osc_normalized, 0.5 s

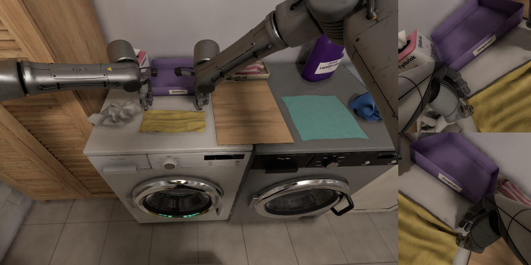R 720 -3 46, -24 0 -97, 97 1 -24, 18, tips 16 34 134, 25 68 135, 7 68 136, -11 69 131. L 718 207 45, -24 0 -97, -97 -1 24, 24, tips 15 -31 134, 25 -71 135, 6 -71 135, -11 -72 131. Base. Head 0 49. Camera 136 1 549, 65 0 -76, 0 -100 0

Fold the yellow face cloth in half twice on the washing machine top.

[-0.057, 0.002, 0.088, -0.009, -0.097, 0.000, 0.49, 0.001, -0.003, 0.001, -0.002, 0.006, -0.001, 0.002, 0.002, 0.000, 0.002, 0.003, 0.000, -0.052, -0.003, 0.085, 0.000, -0.108, -0.001, 0.33, 0.001, 0.013, 0.000, 0.000, -0.010, -0.001, 0.000, -0.009, 0.000, 0.000, -0.008, 0.000, 0.000, 0.000, 0.000, 0.000, 0.000]
